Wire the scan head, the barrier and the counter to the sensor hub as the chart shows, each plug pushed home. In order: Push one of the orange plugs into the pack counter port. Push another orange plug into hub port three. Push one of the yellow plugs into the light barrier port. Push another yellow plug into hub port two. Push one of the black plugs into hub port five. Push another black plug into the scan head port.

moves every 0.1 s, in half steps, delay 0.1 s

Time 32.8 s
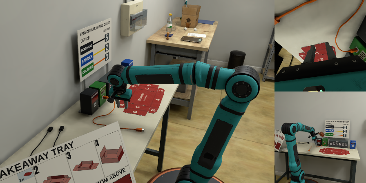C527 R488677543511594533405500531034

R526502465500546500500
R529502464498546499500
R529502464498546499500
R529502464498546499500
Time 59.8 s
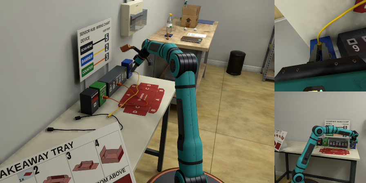C527 R498681683455588516466500406012

hold
hold
hold
hold
hold
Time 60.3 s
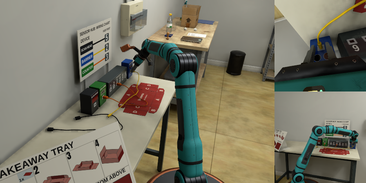C527 R498681683455588516466500406035

R505488496500498500500
R510478493500494500500
R517462478500486500500
R520452457500478500500
R510456423501470498500
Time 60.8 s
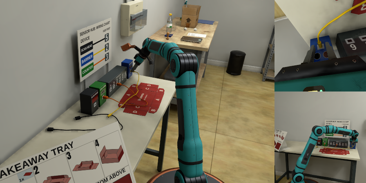C527 R499678682454588515469500405035

R496468395501466498500
R479486374500464500500
R471494368498466499500
R468500366498466499500
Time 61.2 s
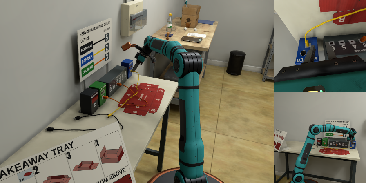C527 R499672666453588507488501401035

R470502367498468499500
R471502366498468499500
R471502366498468499500
R469502364498466499500
